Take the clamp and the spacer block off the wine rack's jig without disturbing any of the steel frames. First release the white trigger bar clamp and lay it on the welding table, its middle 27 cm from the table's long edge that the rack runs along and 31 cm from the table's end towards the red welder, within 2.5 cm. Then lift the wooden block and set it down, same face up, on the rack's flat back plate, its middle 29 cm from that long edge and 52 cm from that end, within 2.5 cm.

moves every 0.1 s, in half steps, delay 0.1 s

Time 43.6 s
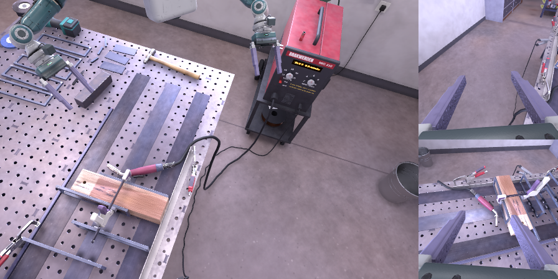C559 R418691391564565459447499415080e404635462 L577683430521551417404496473080e525636516

hold
E491496
E468487
E435473
E400458
E373447
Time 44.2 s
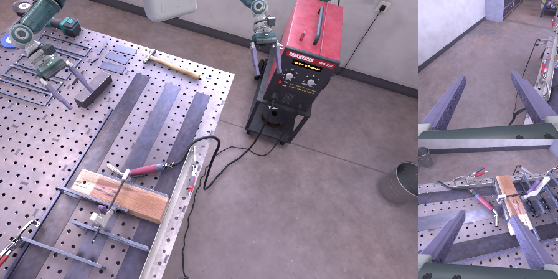C559 R418691391564565459447499415080e404635462 L577682430521551417404496473080e525636516

E359441
E360441
E375447
E404459
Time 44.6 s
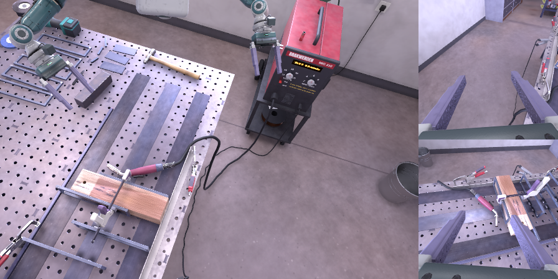C559 R418691391564565459447499415080e404635462 L577682430521551417404496473080e525636516

E440475
hold
hold
hold
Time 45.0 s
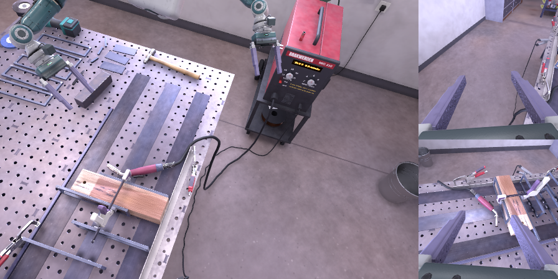C559 R418691391564565459447499415080e404635462 L577682430521551417404496473080e525636516

hold
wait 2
R502486482499500498500 L506482500
R504472462497498497500 L514462499
R506454439495496493500 L525438497
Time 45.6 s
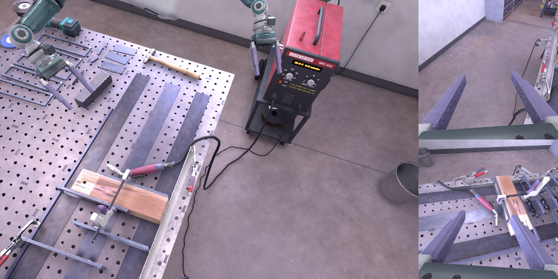C559 R418690390565564459447499415080e404635461 L578682430521551417404496473080e525636516

R507444426493496492500 L530424495
R508436417493496492500 L534412493
R511434414492496490500 L536408494
R511432412492496490500 L536406494
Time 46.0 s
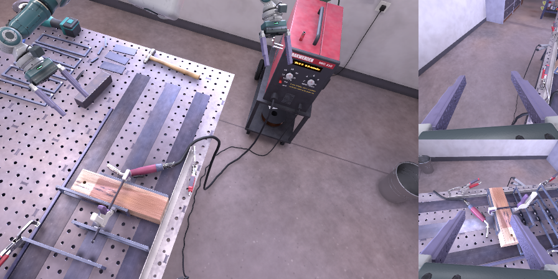C559 R420680376569560458449498414080e398637452 L583667429521551417404496473080e531632518

R509432413492496490500 L536406494
R509434413492496490500 L534410493
R509434415492496490500 L532416494
R509434415493496492500 L526432496
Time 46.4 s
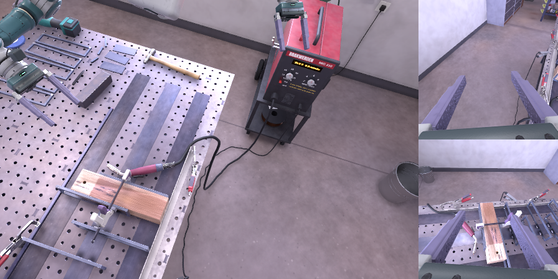C559 R421666358574553458452497412080e393637436 L590648428521551417404496473080e541627519

R509434415493496492500 L518450497
R509434415492498490500 L510474498
R509434415492498490500
R508434415491498493500
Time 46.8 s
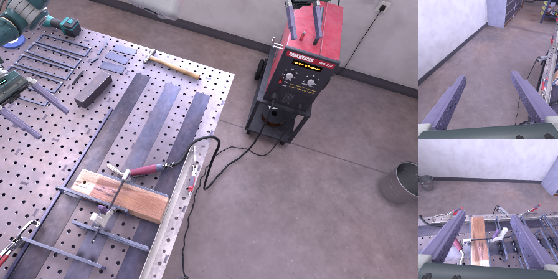C559 R423653341578546458455496411080e390633419 L594638427521551417404496473080e547624518

R507434414491496493500
R508436415492496490500
R507438420492496490500
R507450435493498494500
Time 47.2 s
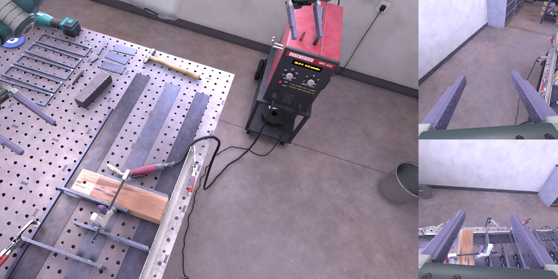C559 R425640324582539458457494410080e390625401 L595638427521551417404496473080e547624518

R504464451494500496500
R502484473
R500494489
hold
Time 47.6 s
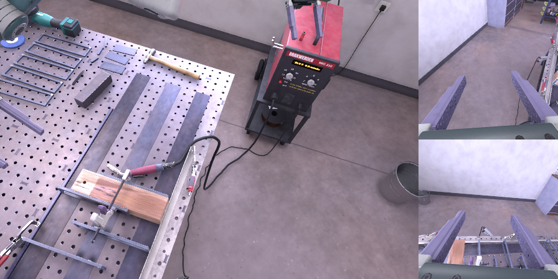C559 R426632313584534458458492409080e394617391 L595638427521551417404496473080e547624518

hold
hold
R502504499 L500504500
R502510499e502510499 L500510500e501504504
R500518500e502518499 L500516500e501512504
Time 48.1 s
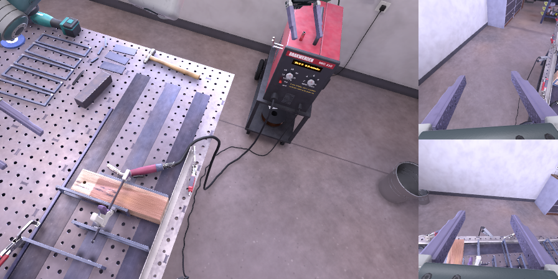C559 R426632313584534458458492410080e394617390 L595638427521551417404496473080e547624518

R500524500e500526500 L500522500e503522501
R500528500e500530500 L500528500e500532500
R500536500e500536500 L500536500e500538500
R500542500e500540500 L500544500e498542501
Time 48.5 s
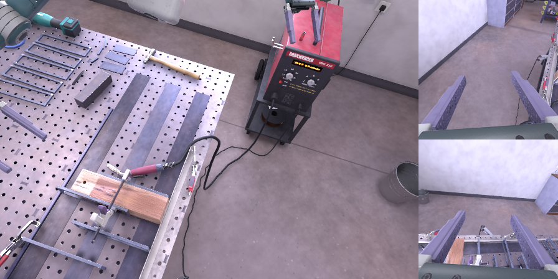C559 R426636313584534458458492410080e394622390 L595642427521551417404496473080e547628518

R500550500e500544500 L500550500e498544501
R500552500e502546499 L500552500e498546501
R500550500e502546499 L500550500e498548501
R500546500e500544500 L500548500e500546500
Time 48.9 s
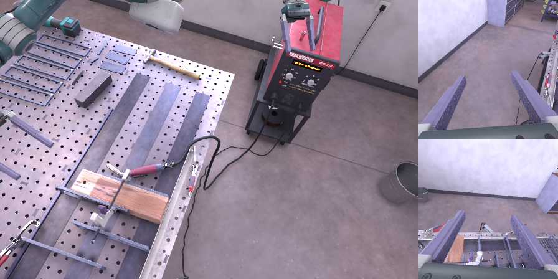C559 R426646313584534458458492410080e394630390 L595652427521551417404496473080e547637518

R500544500e500544500 L500544500e500544500
R500544500e500544500 L500544500e500544500
R500542500e500544500 L500542500e500544500
R500544500e500542500 L500544500e500544500
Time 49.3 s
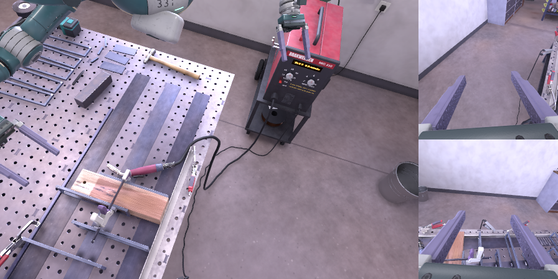C559 R426655313584534458458492410080e394639390 L595661427521551417404496473080e547646518

R500542500e500542500 L500542500e500542500
R500540500e500542500 L500540500e500542500
R500542500e500542500 L500542500e500542500
R500544500e500542500 L500544500e500542500
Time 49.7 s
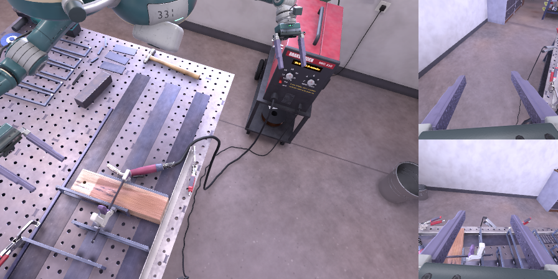C559 R426664313584534458458492410080e394648390 L595670427521551417404496473080e547655518

R500544500e500542500 L500544500e500542500
R500542500e500542500 L501542502e500542500
R500542500e500542500 L500542500e500542500
R500542500e500542500 L500542500e500542500
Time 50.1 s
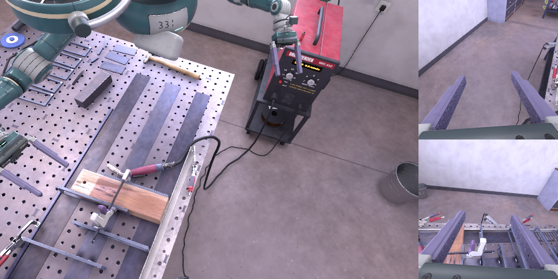C559 R426673313584534458458492410080e394656390 L595679427521551417404496473080e547663518

R500542500e500542500 L500542500e500542500
R500542500e500542500 L500542500e500542500
R500538500e500542500 L500540500e501542502
R500542500e500544500 L500544500e500544500
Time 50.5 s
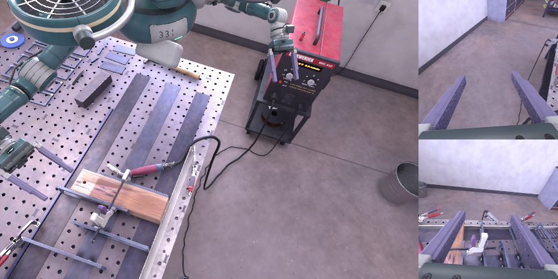C559 R426681313584534458458492410080e394665390 L595687427521551417404496473080e547672518

R500544500e500544500 L500544500e500544500
R500546500e500542500 L500544500e500544500
R500542500e500542500 L500542500e500542500
R500542500e500542500 L500542500e500542500
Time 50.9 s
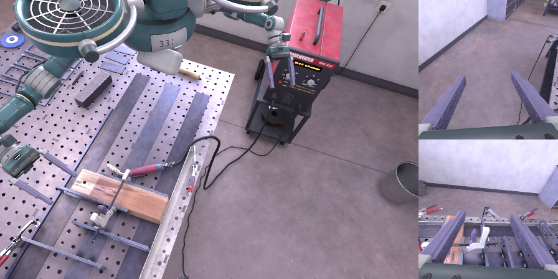C559 R426690313584534458458492410080e394674390 L595696427521551417404496473080e547680518

R500540500e500542500 L500540500e500540500
R500542500e500542500 L500540500e500542500
R500540500e500542500 L500540500e501542502
R500542500e500542500 L500542500e500542500
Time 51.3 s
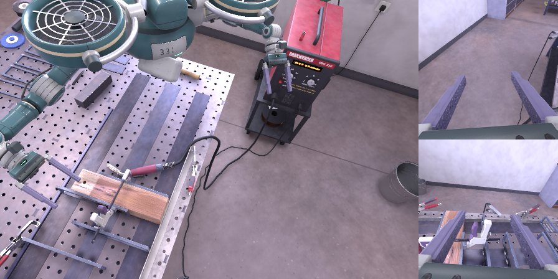C559 R426698313584534458458492410080e394682390 L595704427521551417404496473080e547689518

R500540500e500542500 L500542500e500542500
R500542500e500542500 L500542500e500542500
R500542500e500542500 L500542500e500542500
R500542500e500542500 L500542500e500542500
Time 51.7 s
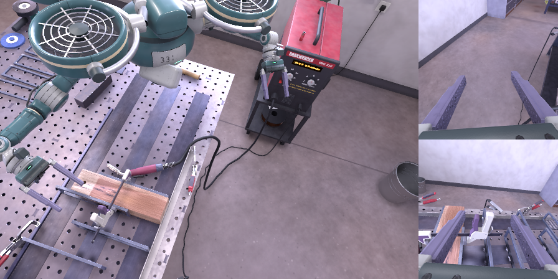C559 R426707313584534458458492410080e394691390 L595713427521551417404496473080e547697518

R500540500e500542500 L500542500e500542500
R500542500e500542500 L500542500e500542500
R500544500e500542500 L500542500e500542500
R500542500e500542500 L500542500e500542500
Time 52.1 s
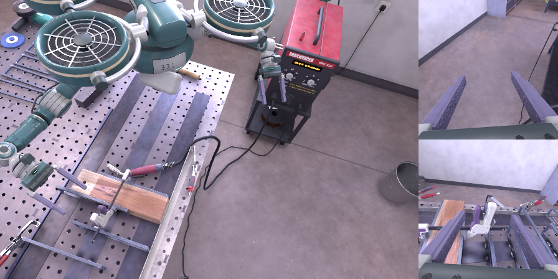C559 R426715313584534458458492410080e394699390 L595721427521551417404496473080e547706518

R500540500e500540500 L500540500e501542502
R500540500e500542500 L500542500e501542502
R500540500e500542500 L500540500e501542502
R500538500e498542501 L500538500e503542501
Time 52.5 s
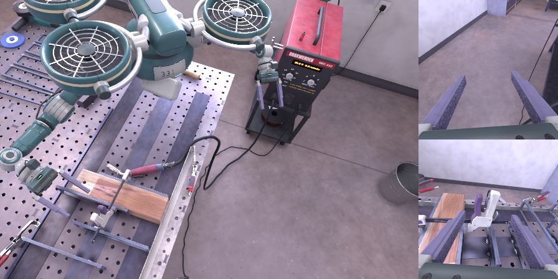C559 R426723313584534458458492410080e394708390 L595729427522551417404496473080e547714518

R500534500e497540499 L500532500e504540500
R498526501e497530499 L500526500e503532501
R500518500e500520500 L500518500e500520500
R500510500e500510500 L500510500e500510500
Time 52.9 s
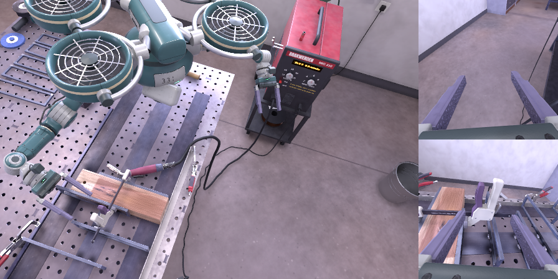C559 R426730313584534458458492410080e394715390 L595736427521551417404496473080e547722518

hold
hold
hold
R517508493
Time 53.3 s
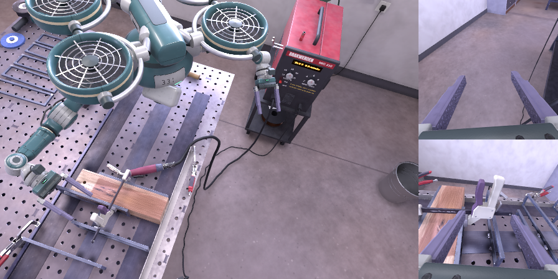C559 R426731313584534458458492410080e394717390 L595737427521551417404496473080e547723518

R531514486
R544518481
R544518481
R540518482
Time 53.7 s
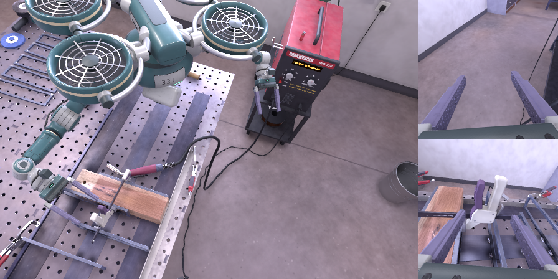C559 R432734310584534458458492409080e397718389 L595737427521551417404496473080e547723518

R535516484
R528512485500500500500
R527510487
R525510488
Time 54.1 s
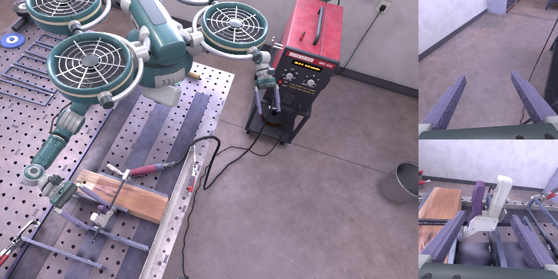C559 R439737307584534458458492409080e401719386 L595737427522551417404496473080e547723518

R522510489
R514506492
hold
hold
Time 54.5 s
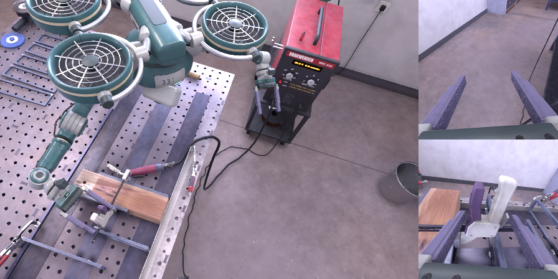C559 R443738305584534458458492409080e404719385 L595737427521551417404496473080e547723518

hold
R500500500500500500460
R500500500500500500460
R500500500500500500460
R500500500500500500460
R500500500500500500490
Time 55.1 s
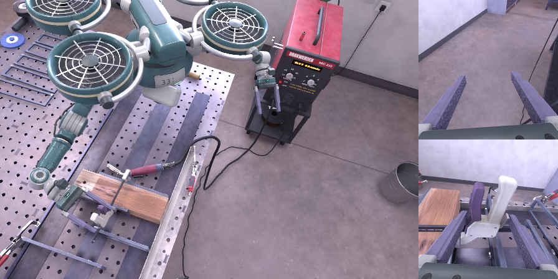C559 R443738305584534458458492409071e404719385 L595737427521551417404496473080e547723518

R499496496500500500490
R499498496500500500490
R499498498500500500490
R500500500500500500490
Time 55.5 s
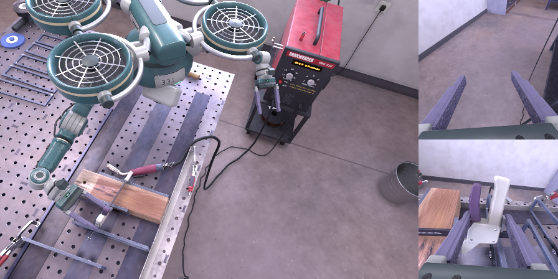C559 R443738305584535458459492409062e404718384 L595737428521551417404496473080e547723518

R500498500498500501490
R500500500500500500490
R500500500500500500490
R498500494
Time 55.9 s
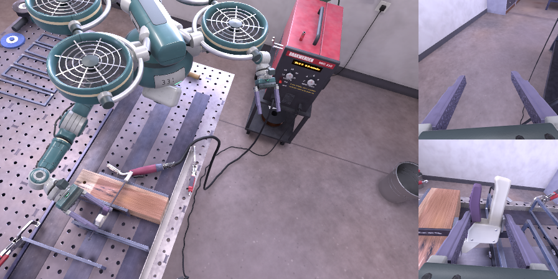C559 R443738305584535459459492409057e404718384 L595737428521551417404496473080e547723518

R495498487
R495494483
R495490487
R497484493
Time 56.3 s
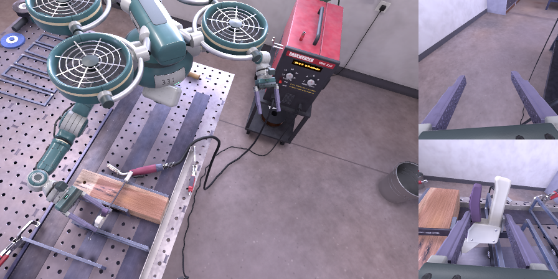C559 R442738304584535459459492409057e405715382 L595737428521551417404496473080e547723518

R501478502499502498500
R502470506
R502466506
R501468502
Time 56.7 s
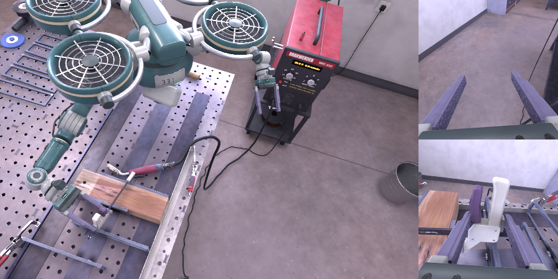C559 R442735304584535458459491409056e404716383 L595737428521551417404496473080e547723518

R500480500
hold
hold
hold
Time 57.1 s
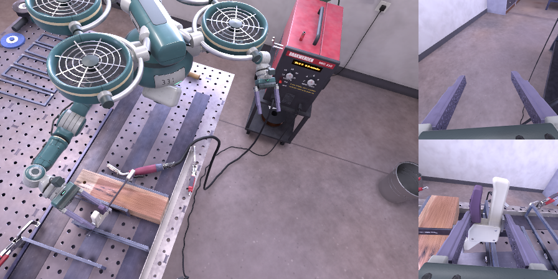C559 R442731304584534458459491409055e403716383 L595737428521551417404496473080e547723518

R500496500 L499498498
R500490500504502499500e498492501 L500490500e500490500
R500478500e498480501 L500480500e500480500
R500468500e498466501 L500470500e500468500
R500458500e499458498 L499462498e500460500
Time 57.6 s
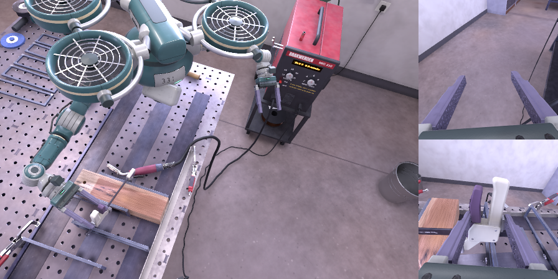C559 R442728304584535458458492410055e403715384 L595735428521551417404496473080e547721518

R497450499e499452498 L499452498e502454499
R500440500e499450498 L499444498e504452500
R500446500e499452498 L500448500e502454499
R500448500e499452498 L500450500e502454499
